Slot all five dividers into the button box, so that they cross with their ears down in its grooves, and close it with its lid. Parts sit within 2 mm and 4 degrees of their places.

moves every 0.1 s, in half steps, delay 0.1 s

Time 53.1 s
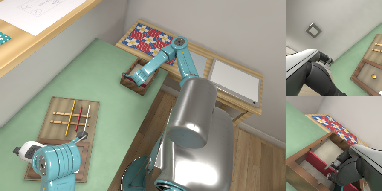C554 R539730436492599512543493590000t515539624i521554625m504554625e587658444 L454656288500600500594500465096t515512623i521394624m504394625e483658228

Rt500502499i500498499m500499499
Rt500499500i500501500m500501500
hold
Rt500498500i500502500m500502500
Rt500498500i500503500m500503500
Rt500495500i500505500m500507500
hold
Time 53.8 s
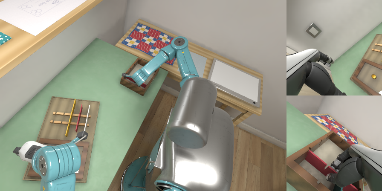C554 R539731436492599512543493590005t515536624i521556625m504556625e587658444 L454656288500600500594500465096t515512623i521394624m504394625e483658228

Ri500503500
hold
hold
hold
R498490500
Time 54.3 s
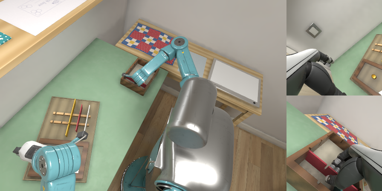C554 R539730436492599512543493590014t515532624i521561625m504562625e587658444 L454656288500600500594500465096t515512623i521394624m504394625e483658228

R498478500
R500462502
R500446502
R496432499
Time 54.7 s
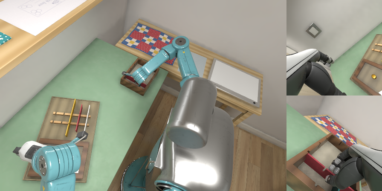C554 R539726436492599512543493590014t515532624i521561625m504562625e588657444 L454656288500600500594500465096t515512623i521394624m504394625e483658228

R490424497500498498500e502470498
R473438494500486498500
R455462491500474498500
R445480490498468498500
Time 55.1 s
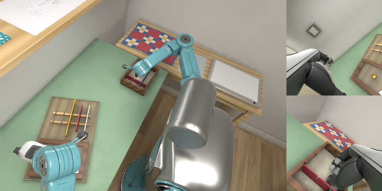C554 R536712435492599511539493592014t515532624i521561625m504562625e589652444 L454656288500600500594500465096t515512623i521394624m504394625e483658228

R441486489498466498500i500501500
R439492489500464498500
R439496487500464498500
R440498479500466500500e471484492
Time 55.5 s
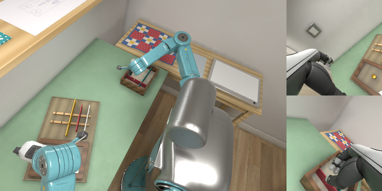C554 R524708433492599509516493598015t515532624i521562625m504562625e583649443 L454655288500600500594500465096t515512623i521394624m504394625e483658228

R443498473500466500500
R446498468500466500500
R447500462500466498500
R450500458500464498500
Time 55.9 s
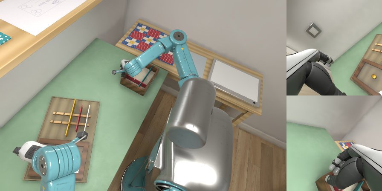C554 R512708428491599507491492599015t515532624i521562625m504562625e576646441 L454656288500600500594500465096t515512623i521394624m504394625e483658228

R452498458500464498500
R454498459498466500500e472488486
R456500457500466500500t500499500
R457502453500466500500
